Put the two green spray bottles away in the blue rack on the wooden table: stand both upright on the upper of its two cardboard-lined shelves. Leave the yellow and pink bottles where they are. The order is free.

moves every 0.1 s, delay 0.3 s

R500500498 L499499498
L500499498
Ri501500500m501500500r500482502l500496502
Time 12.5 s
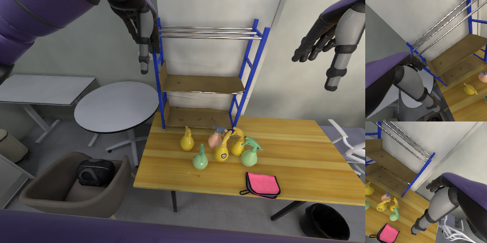C544 R607557367500600500507500600168t526482716i537682718m507683719r478684713l451681680e690554284 L464562402500600500493500400168t526518716i537318718m507317719r478316713l451319680e356543339

Ri503500500m502500500r501428488l503461511
Ri504500500m503500500r503399448l510407492
Rm503500500r504419408l513397442
Rr504465429l508440421
Rl502487442
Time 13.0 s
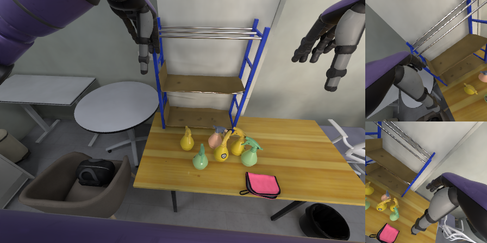C544 R607557367500600500508500600168t526482716i540682718m509683719r478604694l455627690e690554284 L464562402500600500493500400168t526518716i537318718m507317719r478316713l451319680e356543339

Rl500501480
Rr500500496l501500496
Rr500500496l501500497
Rr500500496
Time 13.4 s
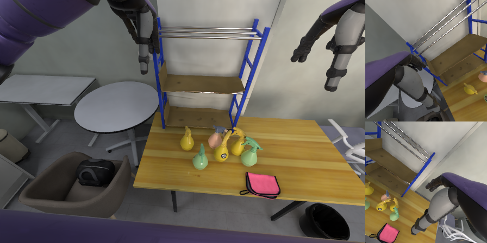C544 R607557367500600500508500600168t526481716i541682718m511683719r483569623l463567609e690554284 L464562402500600500493500400168t526518716i537318718m507317719r478316713l451319680e356543339

R498500498500500501500r500500497l500501498
R497501498500501502500r500501498l500501498
R496502499500501503500r500501498
R495503499499501503500r500501498
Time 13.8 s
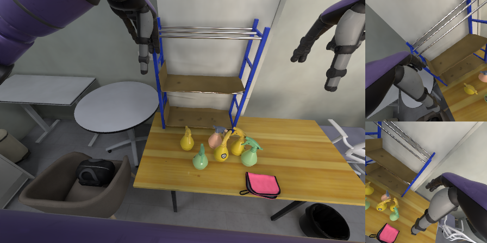C544 R607557367500600500508500600168t526481716i541682718m511683719r483569618l463567606e690554284 L464562402500600500493500400168t526518716i537318718m507317719r478316713l451319680e356543339

R495504498499501504500
R494504498499502505500
R493505498499502505500
R492506498499503506500
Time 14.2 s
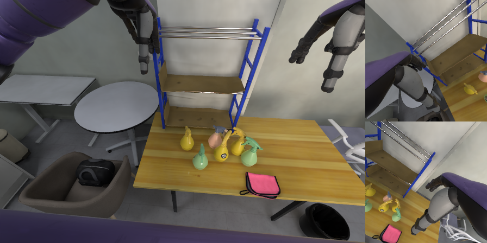C544 R604559367495600499509502600168t526481716i541682718m511683719r483570616l463568604e690556284 L464562402500600500493500400168t526518716i537318718m507317719r478316713l451319680e356543339

R491507499499503507500
R490507498498503508500
R490508497497503508500
R489508498498504509500
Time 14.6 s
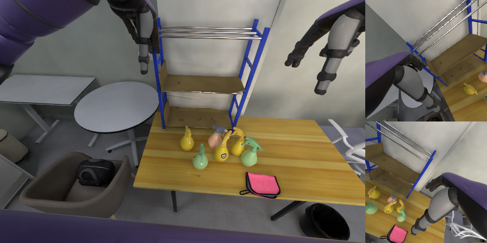C544 R601561367488599498513504599168t526481716i541682718m511683719r483570616l463568604e691559283 L464562402500600500493500400168t526518716i537318718m507317719r478316713l451319680e356543339

R488508498498504510500
R487509497497504510500e498512501
R487508497496505510500
R486508497496506511500
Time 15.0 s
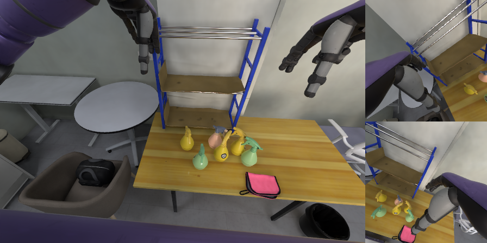C544 R596565366475597495517509598168t526481716i541682718m511683719r483570616l463568604e691563281 L464562402500600500493500400168t526518716i537318718m507317719r478316713l451319680e356543339

R486508497496506512500
R486509496495506513500
R485509495494507513500
R485508496494507514500
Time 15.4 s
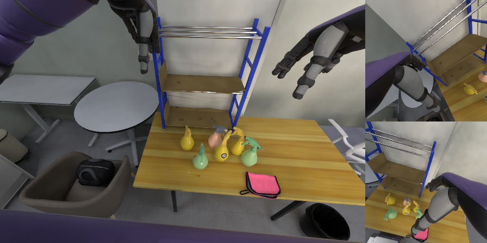C544 R589568365460591492523518596168t526481716i541682718m511683719r483570616l463568604e692567279 L464562402500600500493500400168t526518716i537318718m507317719r478316713l451319680e357543339

R485507496493507514500
R486507495492508514500
R486506495492509514500
R486506495492509515500
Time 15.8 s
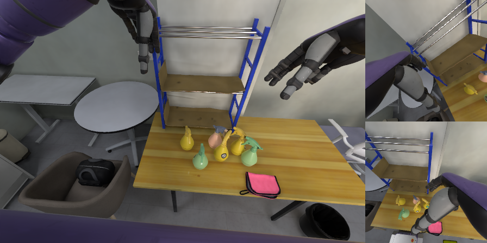C544 R581572364442581490527531591168t526481716i541682718m511683719r483570616l463568604e693573275 L464562402500600500493500400168t526518716i537318718m507317719r478316713l451319680e357543339

R486506495491509515500
R487505495490509516500
R488505495489510516500
R489504495488510516500
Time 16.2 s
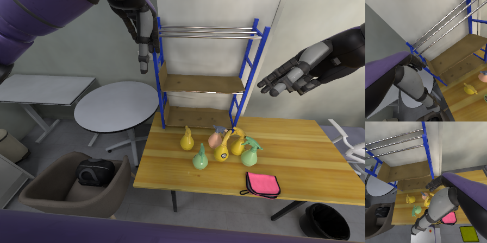C544 R574574363424565490531549582168t526481716i541682718m511683719r483570616l463568604e694579271 L464562402500600500493500400168t526518716i537318718m507317719r478316713l451319680e357543339

R490503495487511516500
R491503496486511516500
R492503496486511516500
R493503497485511516500
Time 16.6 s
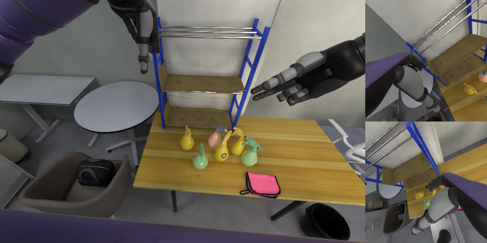C544 R567575361410543493528569567168t526481716i541682718m511683719r483570616l463568604e696584265 L464562402500600500493500400168t526518716i537318718m507317719r478316713l451319680e356543339

R494502497484511516500
R496502497484511516500
R498502498483511517500e495519494
R499502498482512517500
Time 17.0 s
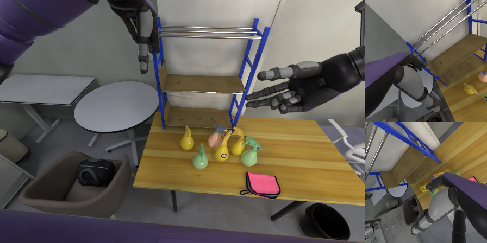C544 R563575361401516505517589541168t526481716i541682718m511683719r483570616l463568604e697589258 L464562402500600500493500400168t526518716i537318718m507317719r478316713l451319680e356543339

R500504498481512516500
R501504499481511516500e494518495
R503504499480511516500
R504505500479511517500
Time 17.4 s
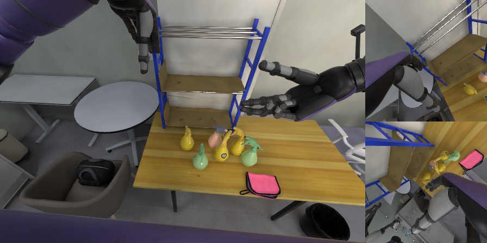C544 R562574362403495523498599513168t526481716i541682718m511683719r483570616l463568604e698593250 L464562402500600500493500400168t526518716i537318718m507317719r478316713l451319680e356543339

R505505500479511517500e494518494
R506506499479511516500
R507507499478510516500e494517494
R508508499477510517500
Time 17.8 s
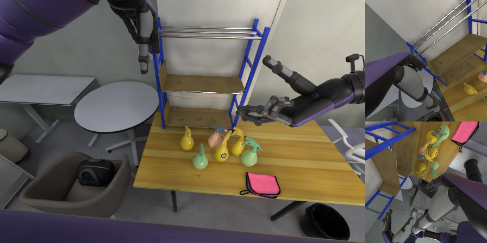C544 R563576364410483541476596487168t526481716i541682718m511683719r483570616l463568604e699597242 L464562402500600500493500400168t526518716i537318718m507317719r478316713l451319680e356543340

R509510499477510517500e494516493
R510511499477510516500
R510511499477510516500e494516494
R510511498477509516500
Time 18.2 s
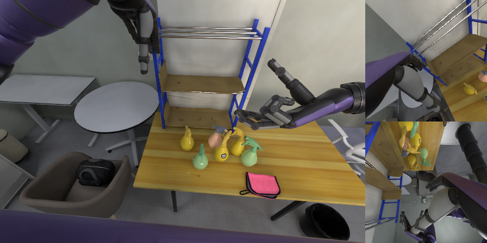C544 R567580366426481564446574460168t526481716i541682718m511683719r483570616l463568604e700599233 L464562402500600500493500400168t526518716i537318718m507317719r478316713l451319680e356543339

R510512497477509517500e494515493
R511512497477509517500e494514493
R511513497477509517500
R511513496477509517500e496511493
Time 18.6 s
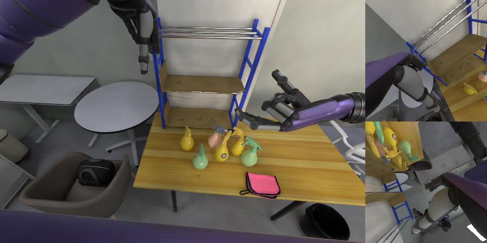C544 R572585367439490578427545448168t526481716i541682718m511683719r483570616l463568604e701600225 L464562402500600500493500400168t526518716i537318718m507317719r478316713l451319680e356543339

R511514496477509516500e496511493
R511514495477509517500
R511513495477509517500e496508494
R511514494477508517500
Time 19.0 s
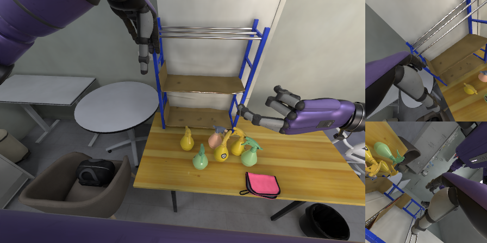C544 R578593367452511587412499452168t526481716i541682718m511683719r483570616l463568604e701601217 L464562402500600500493500400168t526518716i537318718m507317719r478316713l451319680e356543340

R511514495478508517500e497506495
R511514495478508517500e498505496
R511514494479508517500
R511514493479508516500e500501497
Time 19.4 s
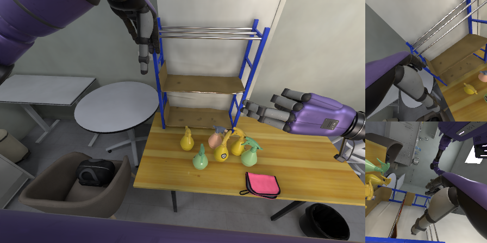C544 R583600365458531585413461471168t526481716i541682718m511683719r483570616l463568604e701600210 L464562402500600500493500400168t526518716i537318718m507317719r478316713l451319680e356543340

R510513493479508516500
R510512494480508516500e501497499
R510512494480508516500e501497500
R510512494480508516500
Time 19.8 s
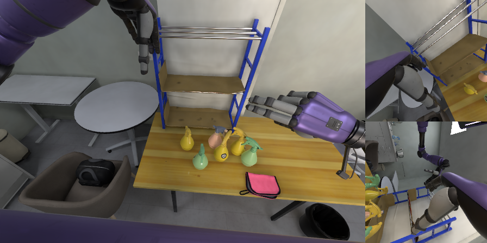C544 R587606363457546578423436495168t526481716i541682718m511683719r483570616l463568604e701599203 L464562402500600500493500400168t526518716i537318718m507317719r478316713l451319680e356543340

R510512494481508515500e503494502
R510512494482508515500
R509512494482508515500
R509511495483508515500
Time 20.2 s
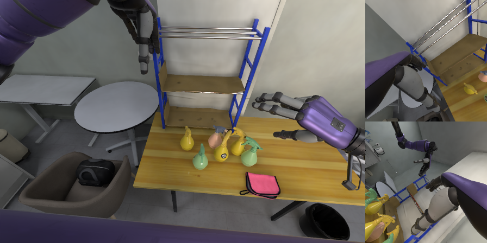C544 R591613361451558565446421530168t526481716i541682718m511683719r483570616l463568604e702597197 L464562402500600500493500400168t526518716i537318718m507317719r478316713l451319680e356543340

R509510495484508514500e503493505
R510510495484508514500
R510510495485507514500
R509511495485507513500
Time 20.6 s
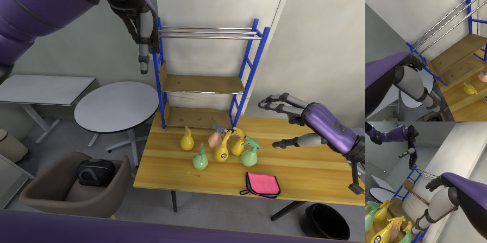C544 R595619359444562556468422554168t526481716i541682718m511683719r483570616l463568604e702594192 L464562402500600500493500400168t526518716i537318718m507317719r478316713l451319680e356543340

R509511495486508513500
R509510495487508513500
R510510495487507512500
R510509496488506511500
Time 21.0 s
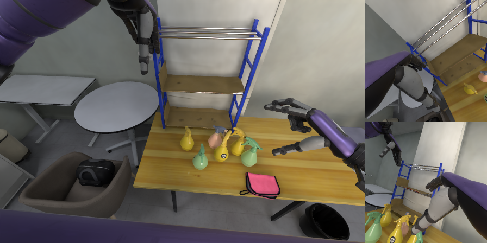C544 R599624357436560548495435575168t526481716i541682718m511683719r483570616l463568604e702591188 L464562402500600500493500400168t526518716i537318718m507317719r478316713l451319680e356543339

R509509496489506511500
R509509496489507510500
R509509496490507510500e507490514
R508509496491506509500
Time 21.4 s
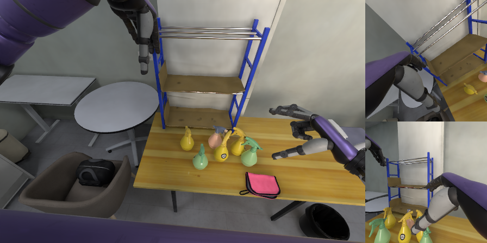C544 R603628356430556544512449585168t526481716i541682718m511683719r483570616l463568604e702589185 L464562402500600500493500400168t526518716i537318718m507317719r478316713l451319680e356543340

R508509496490506510500
R508508496491506509500
R507507496492505508500
R507507495493505507500
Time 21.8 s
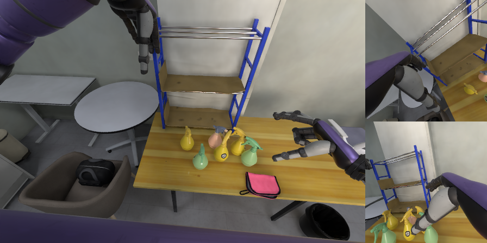C544 R606632355426552544529466589168t526481716i541682718m511683719r483570616l463568604e703585184 L464562402500600500493500400168t526518716i537318718m507317719r478316713l451319680e356543340

R507506496493505506500
R506506496494504506500
R505505496495504505500
R505505496495504505500
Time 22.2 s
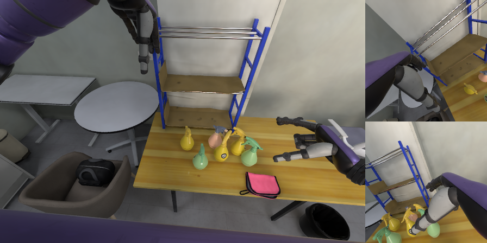C544 R610636354424547544541483589168t526481716i541682718m511683719r483570616l463568604e703583183 L464562402500600500493500400168t526518716i537318718m507317719r478316713l451319680e356543340

R504504496496503504500
R504504496496503504500
R504503496497503503500
R503502496498502503500
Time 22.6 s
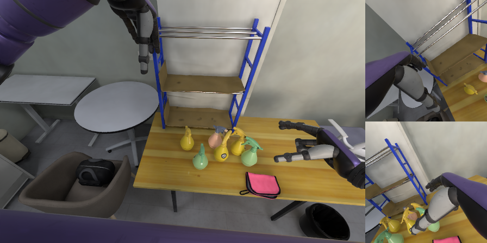C544 R612639354423544546548493588168t526481716i541682718m511683719r483570616l463568604e703583182 L464562402500600500493500400168t526518716i537318718m507317719r478316713l451319680e356543340

R502501497498501502500
R502501498498501501500
R501500498
R500499497500500501500
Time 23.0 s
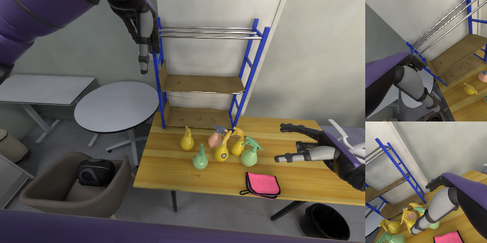C544 R614640354423542547551498586168t526481716i541682718m511683719r483570616l463568604e703582181 L464562402500600500493500400168t526518716i537318718m507317719r478316713l451319680e356543340

R500498497
R500498498500500500500
R500498498
hold
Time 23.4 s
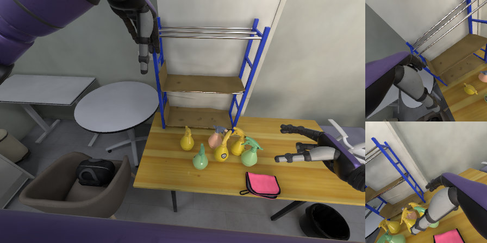C544 R614641353422542547552500585168t526481716i541682718m511683719r483570616l463568604e703582181 L464562402500600500493500400168t526518716i537318718m507317719r478316713l451319680e356543340

R501501497t500502500i500496501m500499500
R502504498t500510503i500492503m500495501r500501497l501501497
R503509498500502501500t500507502i500493501m500495500r500501500l500501500e501510513
R503513498501503501500t500505501m500496500r500500501l500500501
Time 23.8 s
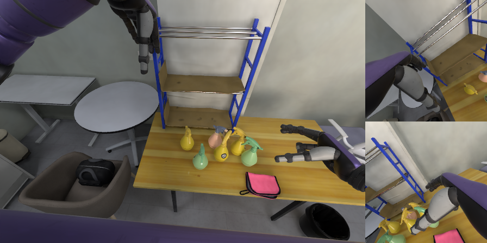C544 R614641353423542547552500585168t526481716i541682718m511683719r483570616l463568604e703582181 L464562402500600500493500400168t526518716i537318718m507317719r478316713l451319680e357543340

R503517498501503501500t500506499i500494499m500490499
R503520499501503501500t500504501i501500500m500497500r500500499l501500499
R503523500501504501500t500513502i500495501m500493500r500500495l501501496
R501524500501504502500t500504499i500496499m500495500r499500500l501500500
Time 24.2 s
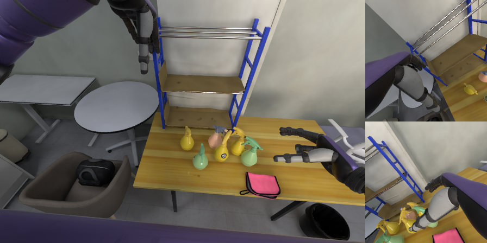C544 R615647354423541549554500584155t527492718i541672720m511675719r483570616l462568604e700589179 L464562402500600500493500400168t526518716i537318718m507317719r478316713l451319680e357543340

R499524500501505502500t500504498i500491499m500488500r500500502
R497523501501505501500t500503498i500492499m500488500e486533510
R495522503500504500500t500510500i500488500m500488500l500500501
R493520505500503500500t500503500i500498500m500499500
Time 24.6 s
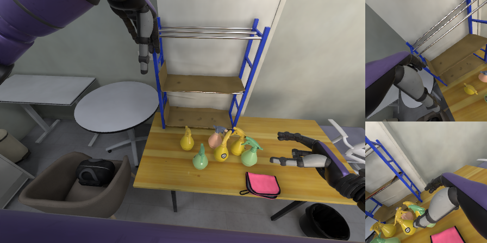C544 R616656355424538553557500582140t527500719i541666720m511668719r482570614l463569603e693604175 L464562402500600500493500400168t526518716i537318718m507317719r478316713l451319680e356543340

R491520506t500512501i500494501m500495500r500501497l500500498
R488518507499502500500t500502500i500496500m500496500r499500500l501500500
R487516508t500509500i500489500m500488500r500500501
R485514509t500508499i500490499m500488500l500500501
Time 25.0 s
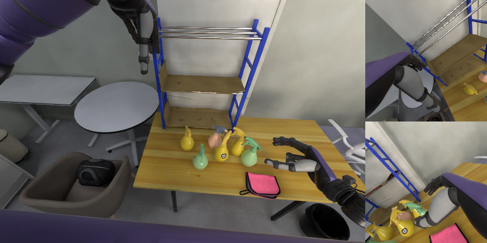C544 R614666358426537556561500579124t527507718i541657719m511657719r483570616l463568604e686616176 L464562402500600500493500400168t526518716i537318718m507317719r478316713l451319680e356543339

R484513510t500509500i500489500m500488500
R484512511t500510500i500489500m500495500
R485511511t500509500i500495500m500495500
R487509510t500500499m500498500
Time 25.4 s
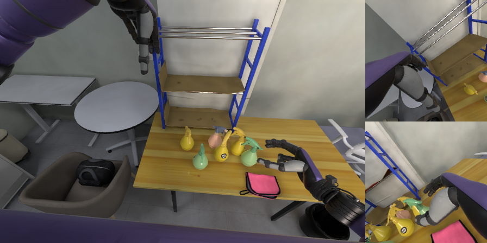C544 R608673363427537557562500579099t527518718i541644719m511643719r483570616l463568604e682625181 L464562402500600500493500400168t526518716i537318718m507317719r478316713l451319680e356543340

R489506508t500508499i500494500m500492499r500500496l501501497
R491503505t500502500i500498500m500498500r499500500l501500500
R494502502t500508500i500496500m500496500r500500499l501500500
Rt500499500i500502500m500502500r500500502l500499502
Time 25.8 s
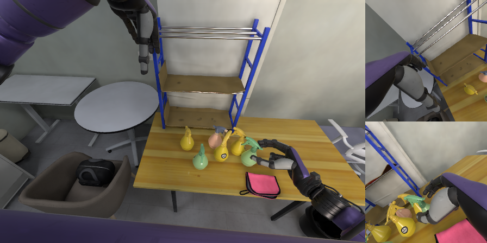C544 R602678368427537557562500579086t527525717i541637719m511637719r483570616l462568604e678631187 L464562402500600500493500400168t526518716i537318718m507317719r478316713l451319680e356543339

Rl500500501
hold
hold
hold
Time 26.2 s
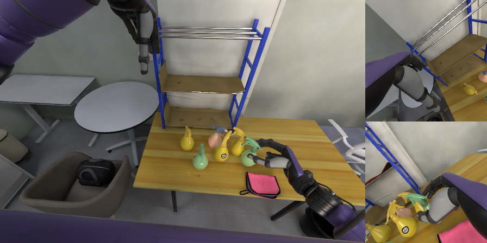C544 R600679369427538557562500578079t527530717i541635719m511635719r483570615l463568604e678632188 L464562402500600500493500400168t526518716i537318718m507317719r478316713l451319680e356543340

hold
R499499497
hold
hold
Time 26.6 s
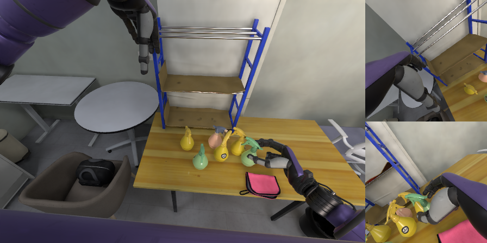C544 R600679369427538557562500578080t527529717i541635719m511635719r483570616l462568604e678632188 L464562402500600500493500400168t526518716i537318718m507317719r478316713l451319680e356543340

hold
Rt500504500i500496500m500496500
Rt500505500i500495500
R500499498i500495500m500496500
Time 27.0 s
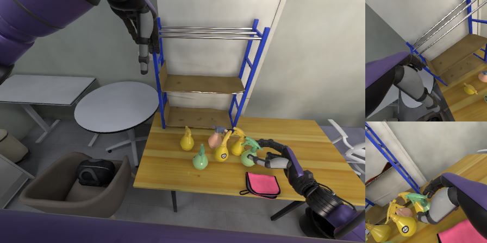C544 R600679369427538557562500578080t527529717i541635719m511635719r483570616l462568604e678632188 L464562402500600500493500400168t526518716i537318718m507317719r478316713l451319680e356543340

Rt500503500i500495500m500496500
Rt500503500i500495500m500496500
Ri500495500m500496500
Rt499503500i500495500m500496500
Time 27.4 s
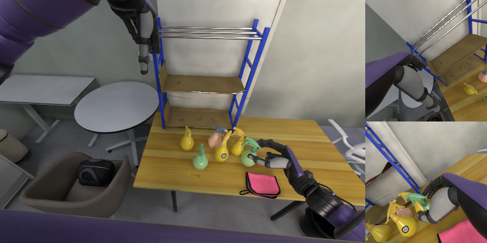C544 R600679369427538557562500578071t527533717i541630719m511631719r483570616l462568604e678632188 L464562402500600500493500400168t526518716i537318718m507317719r478316713l451319680e356543340

Rt499503500i500495500m500496500
Rt500504500i500495500m500496500
Rt500504500i500495500m500496500
Rt500504500i500495500m500496500
